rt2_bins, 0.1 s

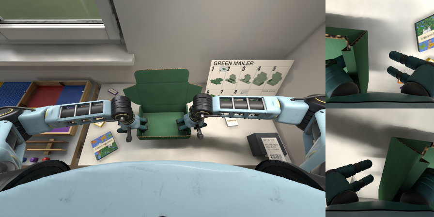R 325 -136 887, 2 1 -100, -17 98 1, 33, tips 19 -21 109, 19 28 112, -19 24 109, -19 -21 109. L 312 140 887, 0 0 -100, -10 100 0, 49, tips 19 24 109, 19 -41 121, -19 -43 122, -19 24 109. Base. Head 0 62. Camera 119 0 1473, 47 0 -88, 0 -100 0

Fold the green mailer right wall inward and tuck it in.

0 128 128 128 128 128 128 220 128 128 128 128 127 127 128 128 128 128 128 128 128 128 128 128 128 128 144 128 128 128 128 129 128 128 129 127 128 128 128 128 128 128 128 128
